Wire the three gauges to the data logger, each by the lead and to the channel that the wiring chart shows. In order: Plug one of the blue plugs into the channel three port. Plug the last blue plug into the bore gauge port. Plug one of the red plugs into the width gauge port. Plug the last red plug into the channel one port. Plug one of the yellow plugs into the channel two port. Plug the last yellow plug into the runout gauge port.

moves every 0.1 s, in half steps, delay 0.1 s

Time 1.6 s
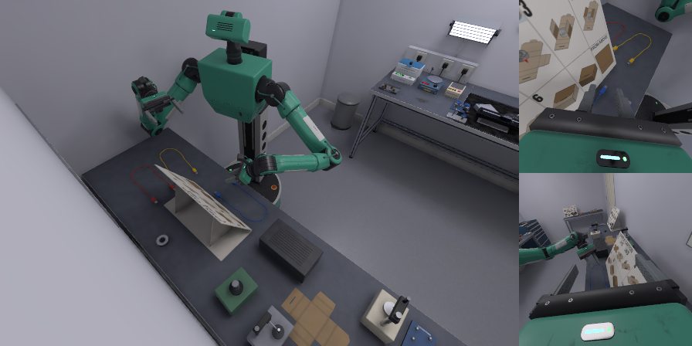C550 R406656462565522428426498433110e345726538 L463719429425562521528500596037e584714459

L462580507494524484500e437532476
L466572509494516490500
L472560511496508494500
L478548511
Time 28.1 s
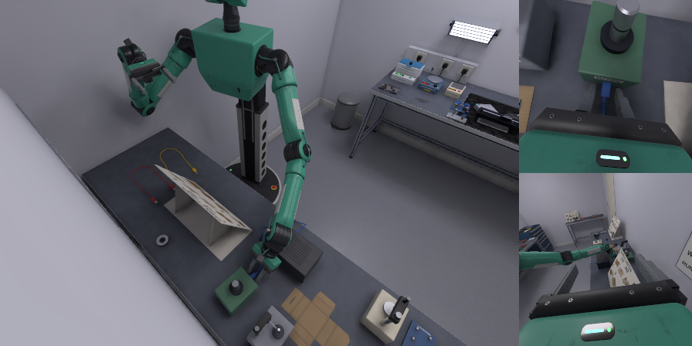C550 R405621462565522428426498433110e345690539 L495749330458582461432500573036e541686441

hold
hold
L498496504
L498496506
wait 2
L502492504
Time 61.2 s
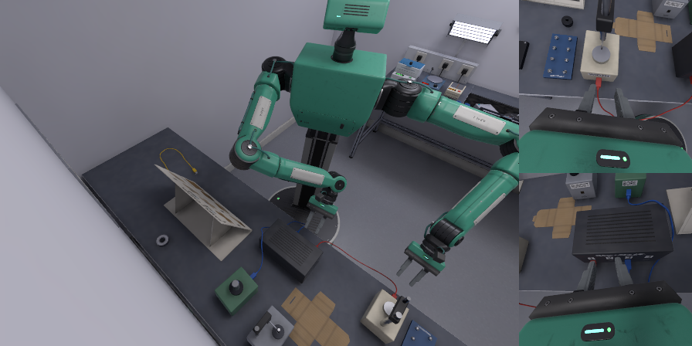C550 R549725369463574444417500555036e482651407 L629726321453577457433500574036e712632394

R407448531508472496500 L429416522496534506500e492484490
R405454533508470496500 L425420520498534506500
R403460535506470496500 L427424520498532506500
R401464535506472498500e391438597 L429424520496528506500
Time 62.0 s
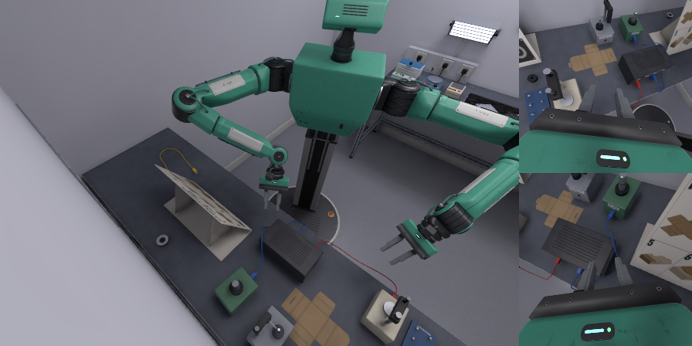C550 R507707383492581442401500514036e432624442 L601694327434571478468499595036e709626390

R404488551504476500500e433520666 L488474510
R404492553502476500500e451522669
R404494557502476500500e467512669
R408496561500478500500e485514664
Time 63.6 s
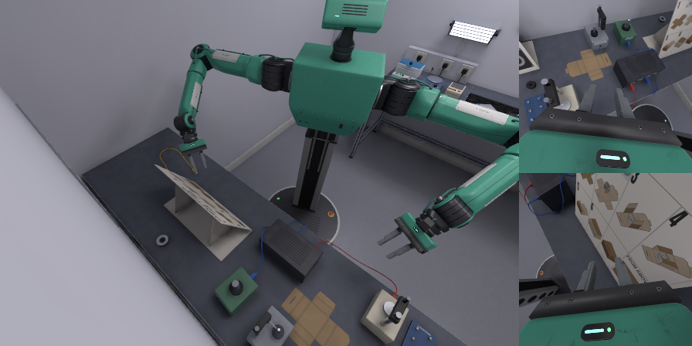C550 R429710438526579444409500458036e433635555 L598688328433571479469500595036e708625389

R420532566494488498500e508512508
R420536564496488498500e492498490
R418542558496488498500e477480471
R416548554496488498500e461470449
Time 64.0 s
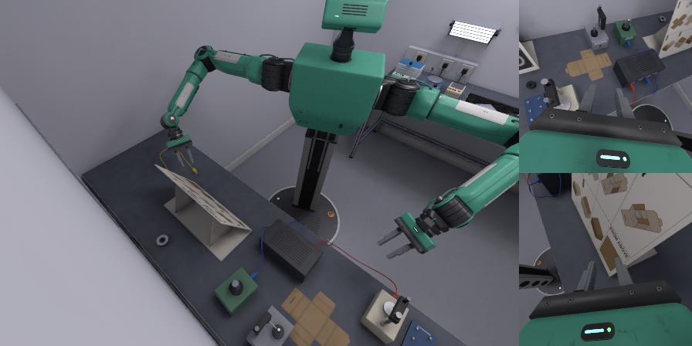C550 R411717452534575443414501450036e435638557 L598688328433571479469500595036e708625389

R417554548496488496500e448470422
R419556542496488496500e445474404
R431558532496490498500e447486390
R447558518496492500500e455500389
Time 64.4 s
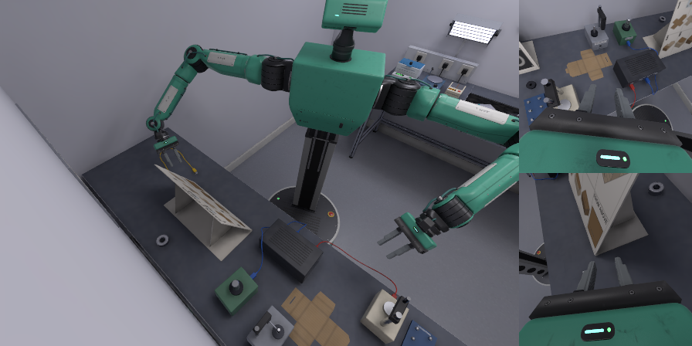C550 R392728462541572444419501442036e425632542 L598688328433571479469500595036e708624389

R470554505e471518411 Le500502496
R492548498e484526440
R504528498500500500500e493516468
Re498508490
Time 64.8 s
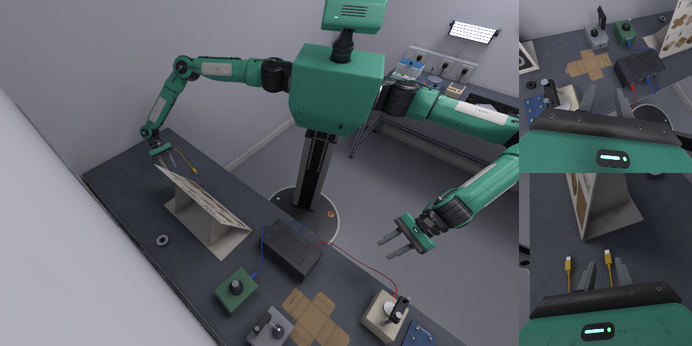C550 R384741463544571444421500439036e418634523 L597688328433571479469500595036e708624390

hold
hold
hold
hold
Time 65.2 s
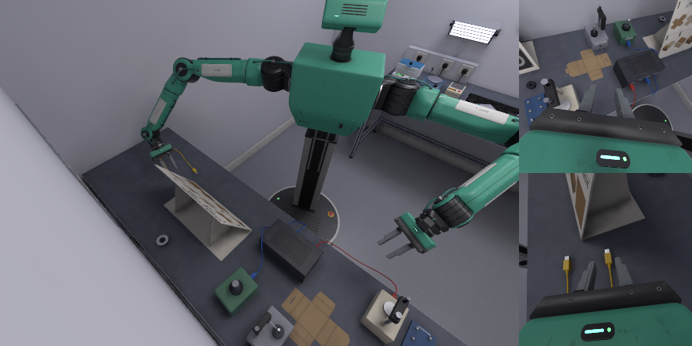C550 R385742463544571444421500439036e418635522 L598688328433571479469500595036e708624389

L504500500
R504496500
hold
hold
hold
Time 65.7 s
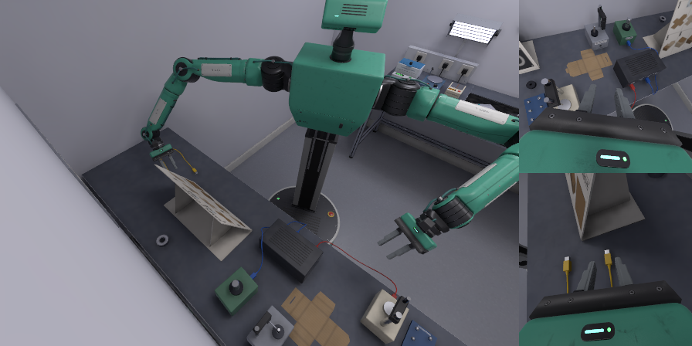C550 R385742463544571444421500439036e418635522 L598688328433571479469500595036e709624390

R506518490
R511536480
R513542478e497532470 L502500500
R513538482500500502500
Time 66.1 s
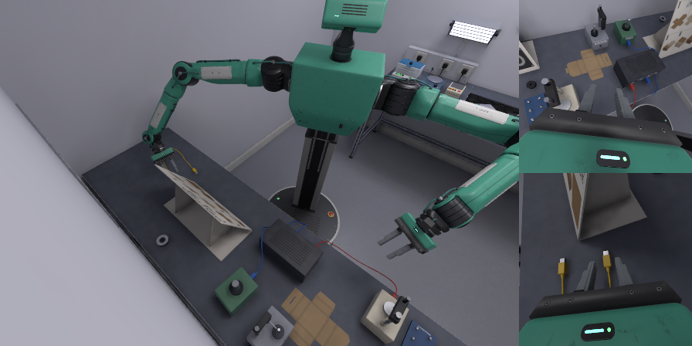C550 R386747459544571444421500439036e418637518 L598688328433571479469500595036e709624390

R512532490
R510522490 L504498504
hold
R502502500
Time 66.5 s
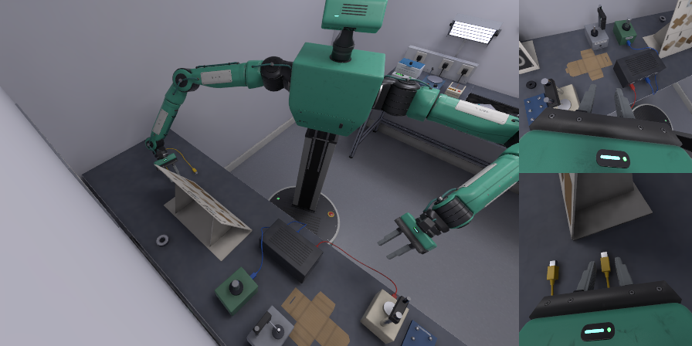C550 R388754457543571444421500439036e417642514 L598688328433571479469500595036e709624390

R502498502
hold
R502496502500500500464
R502498502
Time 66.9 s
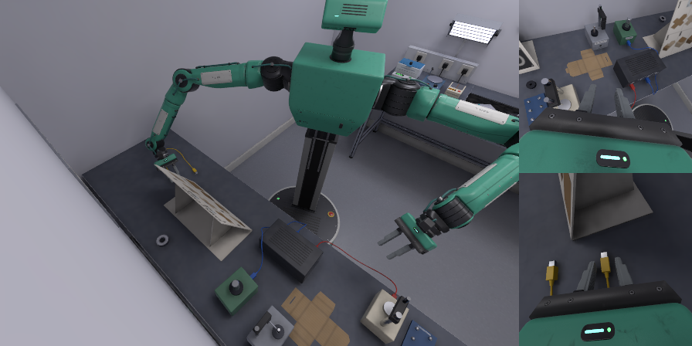C550 R388754457543571444421500439036e417643514 L598688328433571479469500595036e709624390

hold
hold
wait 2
R510470504
R520440509
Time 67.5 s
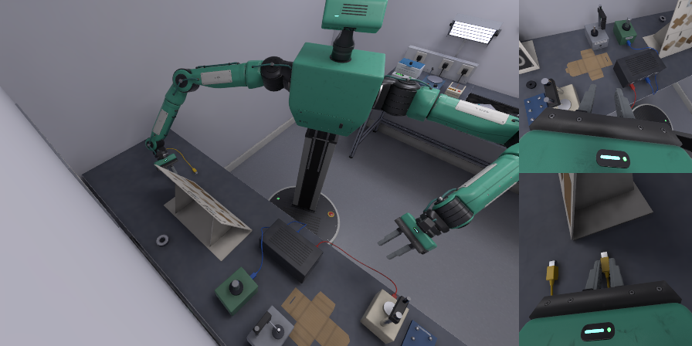C550 R388754457543571444421500439015e417643514 L598688328433571479469500595036e709624390

R540420517502500502500
R559416522504498504500
R571420522504498504500
R580426518506498504500
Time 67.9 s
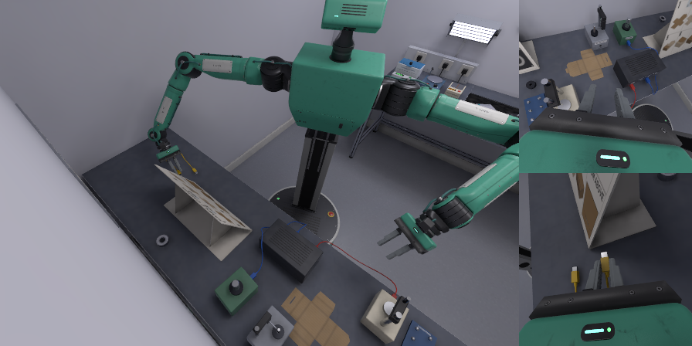C550 R396739460542573446421500439015e421631532 L598688328433571479469500595036e709624390

R584430508506500504500
R588430499506500504500e542468569
R588436485506500504500
R587440472506500504500
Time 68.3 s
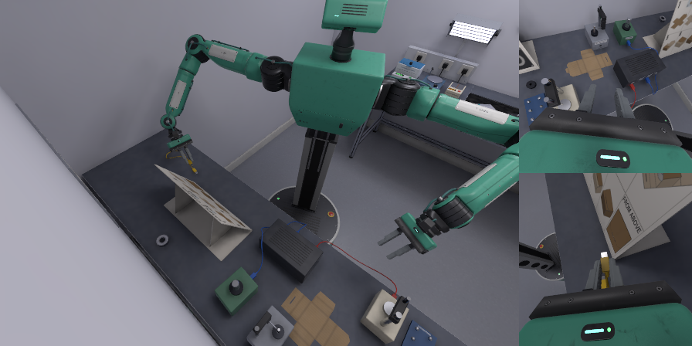C550 R414724463539577449421500438015e431622552 L598688328433571479469500595036e708624389

R585446460506500504500
R582452448506500504500
R580460438506502502500
R578466432504502502500e479506469
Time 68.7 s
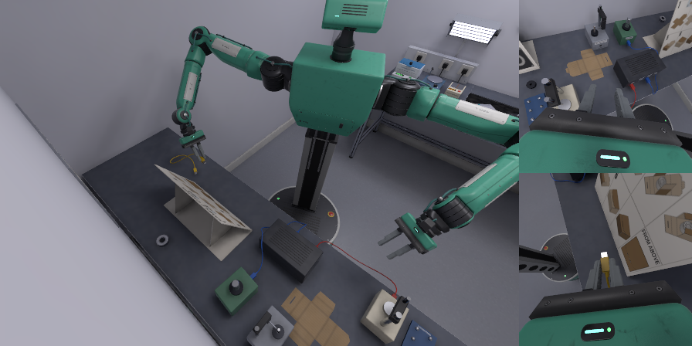C550 R432712454536581453421499439015e433616555 L598688328433571479469500595036e708624389

R576470428504504504500e475518465
R572474426504506504500
R574482424504506502500
R574486422504506502500
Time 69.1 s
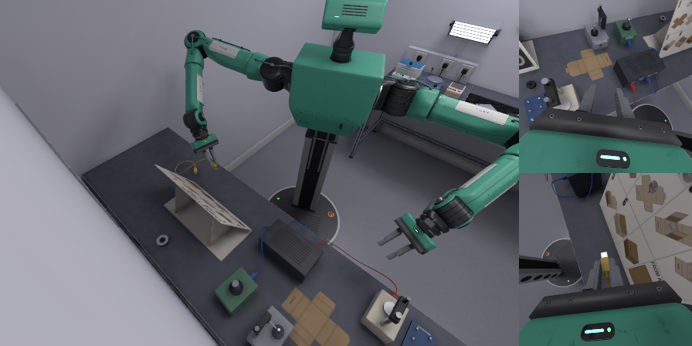C550 R449706439532584456419499441015e428619547 L598688328433571479469500595036e709625390

R574492422504508502500
R574496422504510502500
R576498424502512502500
R578500426502514502500e473554389
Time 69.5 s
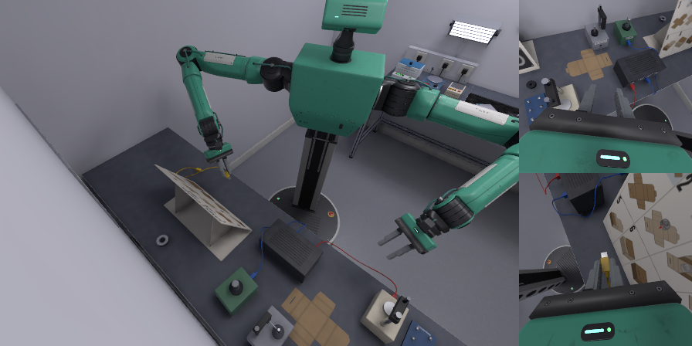C550 R465705422528586457416500445015e420630530 L598688328433571479469500595036e709625390

R580504430500516500500e483556385
R582508432500520500500e491560382
R588514439500522500500
R590514441498524500500
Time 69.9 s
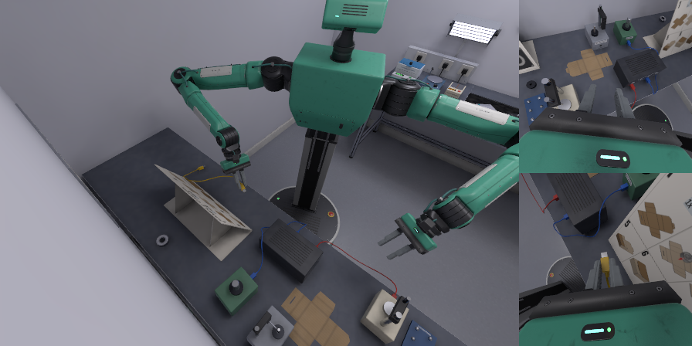C550 R483706406522586455410500456015e417643505 L598688328433571479469500595036e709624390

R590518449496528500500
R593520455494532500500
R595524461492534498500e553584385
R593528467492534498500e567584392
